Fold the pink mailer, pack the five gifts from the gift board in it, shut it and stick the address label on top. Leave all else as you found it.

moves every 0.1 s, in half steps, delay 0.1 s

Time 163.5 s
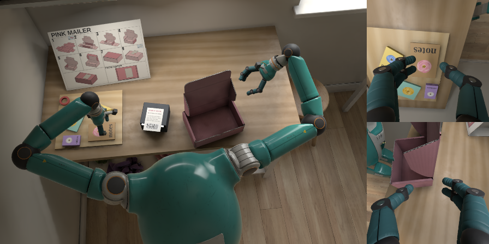C564 R561827453433572481472500596058t500462645i512537647m488537647e619811397 L399847415501600502509501400048t500533645i512468646m488468647e357781353

L481506503500502503500
hold
hold
hold
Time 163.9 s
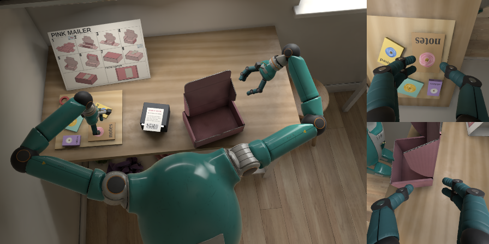C564 R561827453433572481472500596058t500462645i512537647m488537647e619811397 L397848415500600501508501400048t500533645i512468646m488468647e356782352

hold
hold
L501498501
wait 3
L499516499t500509500i500492500m500491500
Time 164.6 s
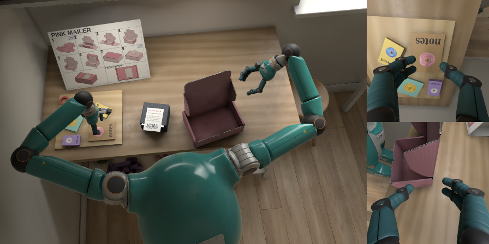C564 R561827453433572481472500596058t500462645i512537647m488537647e619811397 L397848416500600501508502400048t500533645i512468646m488468647e357781352

L496530498t500517500i500483500m500483500
L493534498t500524500i500476500m500476500
L493534498t500520500i500480500m500480500
L496534498
